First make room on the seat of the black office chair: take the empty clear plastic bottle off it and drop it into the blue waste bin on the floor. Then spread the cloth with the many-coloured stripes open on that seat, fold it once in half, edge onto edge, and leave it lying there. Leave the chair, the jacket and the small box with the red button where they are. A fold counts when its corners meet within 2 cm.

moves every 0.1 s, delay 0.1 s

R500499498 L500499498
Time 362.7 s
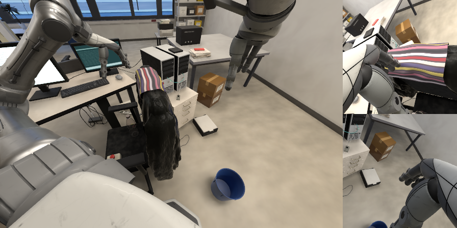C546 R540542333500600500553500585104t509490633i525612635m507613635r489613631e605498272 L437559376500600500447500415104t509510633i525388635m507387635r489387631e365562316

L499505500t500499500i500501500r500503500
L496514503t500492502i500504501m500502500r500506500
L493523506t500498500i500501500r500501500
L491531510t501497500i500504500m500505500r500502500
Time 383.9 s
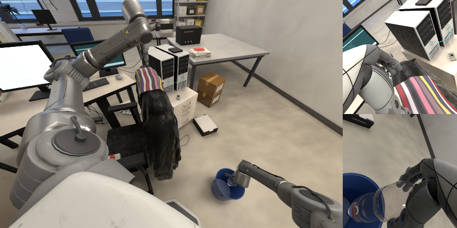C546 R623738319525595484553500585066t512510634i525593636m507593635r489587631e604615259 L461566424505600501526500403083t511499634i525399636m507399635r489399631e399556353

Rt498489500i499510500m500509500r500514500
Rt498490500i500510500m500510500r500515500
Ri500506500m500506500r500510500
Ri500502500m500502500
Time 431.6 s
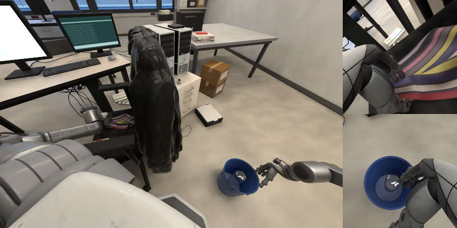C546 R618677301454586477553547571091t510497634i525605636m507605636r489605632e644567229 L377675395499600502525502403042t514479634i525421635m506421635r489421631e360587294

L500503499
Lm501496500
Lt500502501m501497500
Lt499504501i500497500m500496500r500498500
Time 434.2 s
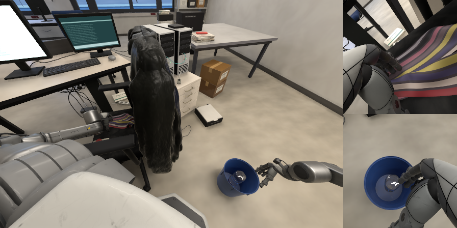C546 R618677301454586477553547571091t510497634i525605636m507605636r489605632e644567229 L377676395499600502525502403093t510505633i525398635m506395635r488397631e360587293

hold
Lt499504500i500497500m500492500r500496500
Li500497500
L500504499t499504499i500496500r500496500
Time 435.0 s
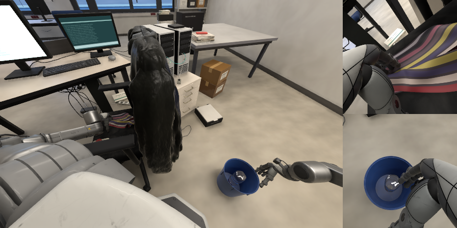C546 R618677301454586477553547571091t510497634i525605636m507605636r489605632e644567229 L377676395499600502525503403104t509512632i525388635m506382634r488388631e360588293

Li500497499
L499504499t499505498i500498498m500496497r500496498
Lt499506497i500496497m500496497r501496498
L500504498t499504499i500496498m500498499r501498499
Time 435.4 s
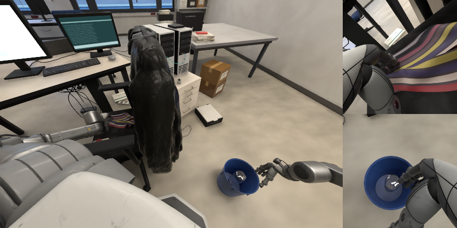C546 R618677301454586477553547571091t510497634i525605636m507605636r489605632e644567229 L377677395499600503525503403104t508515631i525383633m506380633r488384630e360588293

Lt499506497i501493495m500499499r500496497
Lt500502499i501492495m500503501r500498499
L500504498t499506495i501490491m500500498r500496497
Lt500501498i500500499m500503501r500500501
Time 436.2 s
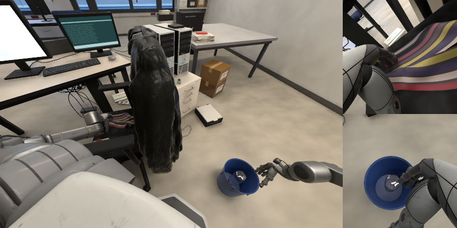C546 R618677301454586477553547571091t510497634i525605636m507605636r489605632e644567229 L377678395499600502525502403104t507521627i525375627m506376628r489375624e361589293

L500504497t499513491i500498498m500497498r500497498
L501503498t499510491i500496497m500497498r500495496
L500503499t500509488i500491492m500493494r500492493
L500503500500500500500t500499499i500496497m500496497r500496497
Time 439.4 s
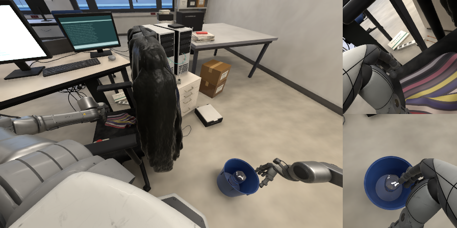C546 R618677301454586477553547571091t510497634i525605636m507605636r489605632e644567229 L373660405500600501527501404079t510502634i525407636m506408635r489408631e359573301

Lt502490500i500504500m500505500r500505500
Lt502490500i500503500
Lt502490500
Lt500499500i500502500
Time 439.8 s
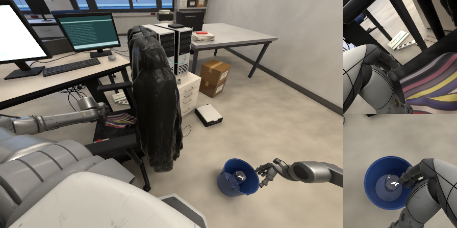C546 R618677301454586477553547571091t510497634i525605636m507605636r489605632e644567229 L373660405500600501527501404056t512489634i525416636m507416635r489416631e359573301

Lt500492499i500506499m500503499
L501500500t500498500i500500499m499500500
L505508501498500500500t500499500i500499500
L509517501496500499500t500499500i500497500m500499500
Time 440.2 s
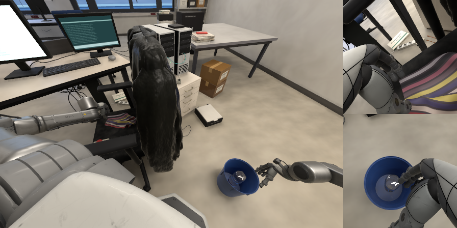C546 R618677301454586477553547571091t510497634i525605636m507605636r489605632e644567229 L373660405500600501527501404048t513483634i525420635m506418635r489416631e359573301

L509523502497500499500
L507526501498500499500i500499500
L504522500
L501515500
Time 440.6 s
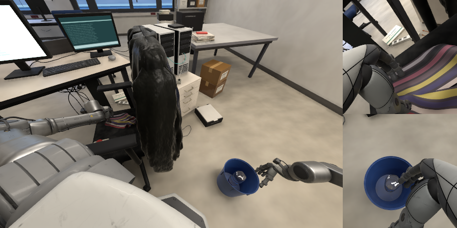C546 R618677301454586477553547571091t510497634i525605636m507605636r489605632e644567229 L377672405502600496527495404049t513482634i525417635m506417635r489416631e362581305

L500507499
L500501499
hold
hold
L500500499
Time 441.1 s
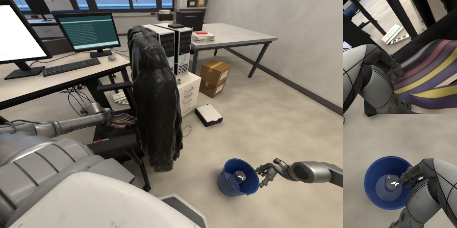C546 R618677301454586477553547571091t510497634i525605636m507605636r489605632e644567229 L377675405502600496527496404049t513482634i525417635m506417635r489416631e364585305

L500502499500500501500
L500503499
L501503498
L500504498m500499501
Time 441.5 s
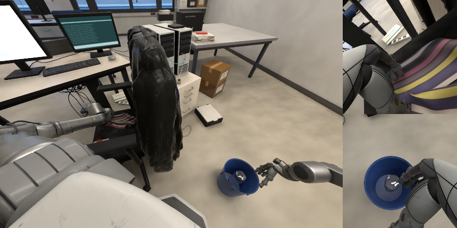C546 R618677301454586477553547571091t510497634i525605636m507605636r489605632e644567229 L377676406501600497527496404049t513482634i525417635m506417635r489416631e364586305

L500505498i500500501
Lt499504500i500495501m500494501r500496500
L500504498t499506500i500493501m500492501r500495500
Lt499506500i501492501m500491501
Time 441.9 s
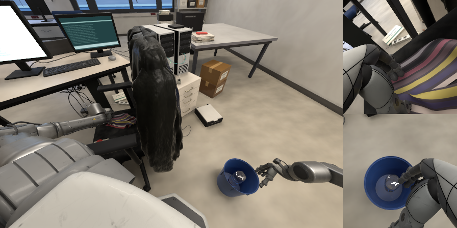C546 R618677301454586477553547571091t510497634i525605636m507605636r489605632e644567229 L377676406500600497527497404051t513484634i524417635m506416635r489414631e364587305

Lt500502500i501491501m500492501
Li501491500
L499504499t500499500i501490500m500494501
Lt500501500i501488500m500493501r500498500
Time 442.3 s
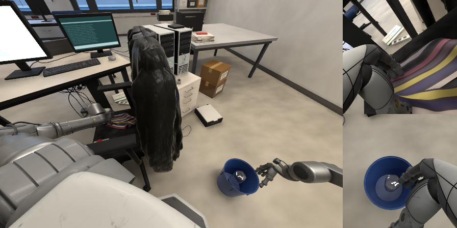C546 R618677301454586477553547571091t510497634i525605636m507605636r489605632e644567229 L377676406501600497527497404058t512487634i525414635m506412635r489411631e364587305

L500504498t500502500i501489500m500492501r500497500
L500504497t500503500i500490499m500491500r500497500
L500504497t499504500i500488499m500490500r500496500
L500504497499500500500i500491499
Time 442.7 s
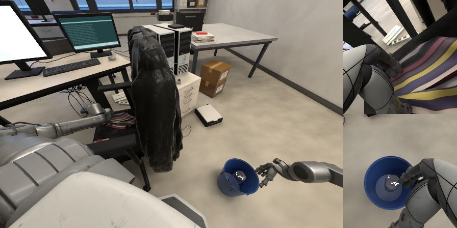C546 R618677301454586477553547571091t510497634i525605636m507605636r489605632e644567229 L377676405500600497527497404067t512489634i525406635m507407635r489408631e364587304

L500503497t499505500i500490499m500489501r500495500
L500503497i500494500m500491501r500497500
L499504497t499505500i500498500m500488501r500495500
L499504497500500500500i500504501r500497500
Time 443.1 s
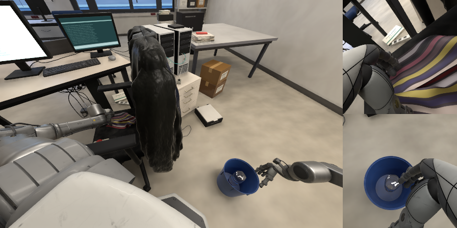C546 R618677301454586477553547571091t510497634i525605636m507605636r489605632e644567229 L378676404500600498527498404079t511494634i525395635m507403634r489403632e364587303

L500504497t499505500i500502501m500485501r500494500
L500504497i500501501r500497500
L500504497499500499500t499505500i500497500m500484500r500495500
L500504497t500503500i500498500r500497500
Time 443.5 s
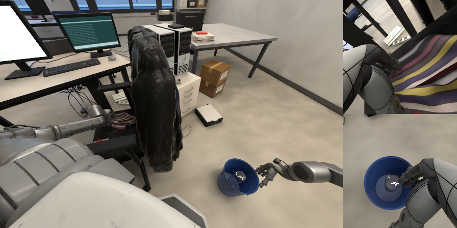C546 R618677301454586477553547571091t510497634i525605636m507605636r489605632e644567229 L378676404499600499527499404087t510500634i525397636m507397635r489398632e363588302

L500505497499500499500t499505500i500496500m499484500r500495500
L500504497m499488500
L500504496t499505500i500495500m499486500r500494500
Lm499490499
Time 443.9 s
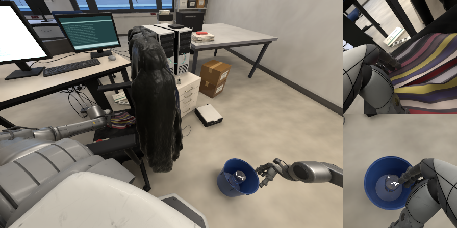C546 R618677301454586477553547571091t510497634i525605636m507605636r489605632e644567229 L378676403499600500527500404101t509506634i525392636m506386635r489392632e363589301

hold
Li500499500m500497500
Lm500499500
Lm500501500
Lm500503500
Lt500503499i500496498m500501500r500497499
L499504497i500495498m500501500
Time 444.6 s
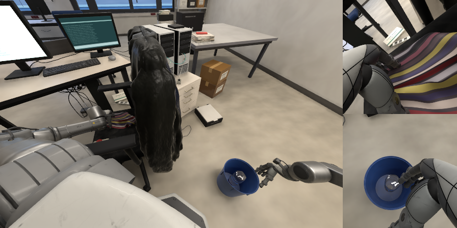C546 R618677301454586477553547571091t510497634i525605636m507605636r489605632e644567229 L378676402499600500527500404104t509509633i525390636m506381634r489388632e363589300

L500504496t500504499i500493497r500497498
L500504496t500504498i500491495m500500499r500497498
L500504496i500488494m500502499r500497498
Lt500505497i500490492m500500497r500495498
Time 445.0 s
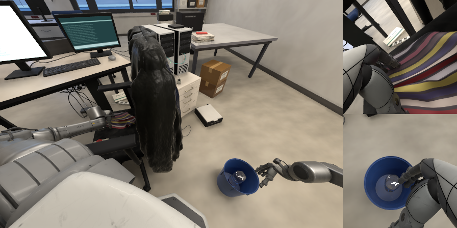C546 R618677301454586477553547571091t510497634i525605636m507605636r489605632e644567229 L378676402500600500527500404104t508513632i525388635m506379633r488385630e363589300

L500504497t500499500i500491493m500505500r500499500
L500504497t500503498i500490491m500502499r500497498
L500504496t499507496m500497496r500493495
L500504496i500498500m500497496
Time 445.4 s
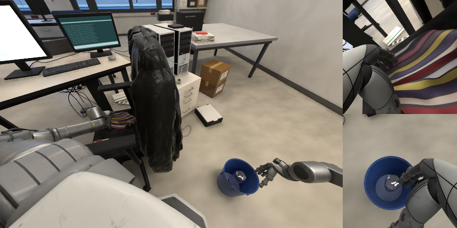C546 R618677301454586477553547571091t510497634i525605636m507605636r489605632e644567229 L378677401500600500527500404104t508515630i525375626m506377630r488381628e363589299

L500504496i500503503
L500503496t499505498i500500501m500497497r500496497
L500504496t499508497i500497497m499495496r500495496
L500505497t499509496i500496496m499495496r500495496
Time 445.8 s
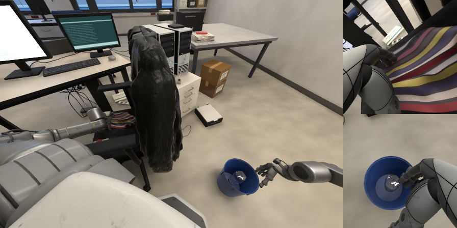C546 R618677301454586477553547571091t510497634i525605636m507605636r489605632e644567229 L379678400500600499527499404104t507522627i525373626m507373625r488374623e363590298

L500506497i500498498m499497499r500498498
L500506497500500500500t500505493i500495496m500495497r500496497
L500505496t500504492i500494495m500494496r500495496
L500504496t500504492i500493493m500492494r500494495
